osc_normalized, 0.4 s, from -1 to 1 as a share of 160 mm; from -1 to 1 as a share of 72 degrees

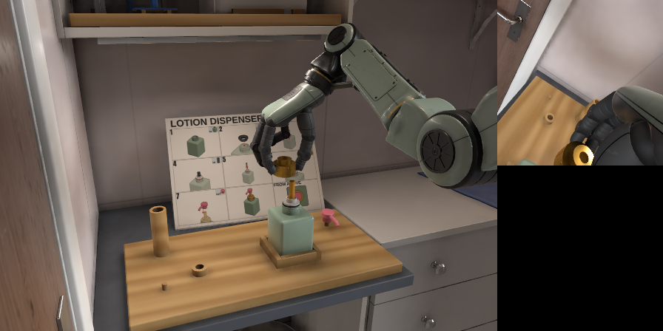R 703 -136 232, 1 0 -100, 49 87 1, 40, tips 20 27 148, 31 87 150, 8 86 149, -13 51 67. Base. Camera 180 410 497, 72 -61 -34, -65 -76 -1

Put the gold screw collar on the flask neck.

[-0.068, -0.058, -0.062, -0.001, -0.003, 0.025, 0.56, 0.000, 0.000, 0.000, 0.000, 0.000, 0.000, 0.000, 0.000, 0.000, 0.000, 0.000, 0.000, 0.000, 0.000, 0.000]
